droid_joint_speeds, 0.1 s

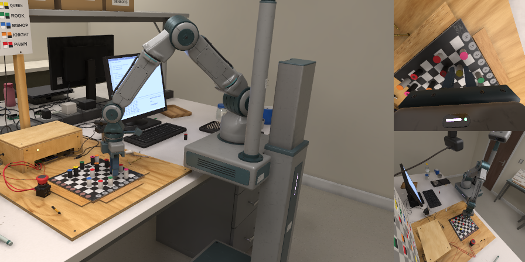R joints -70 43 -17 107 23 33 -23, 329 419 40, 0 1 -100, -88 48 0, 23. Torso joints 546. Base. Camera -580 1248 622, 53 -78 -33, -82 -57 6

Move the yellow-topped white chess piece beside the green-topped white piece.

[-0.01, 0.00, -0.01, -0.01, -0.01, 0.02, 0.02, 1.00, 0.000, 0.000, 0.000, 0.00]
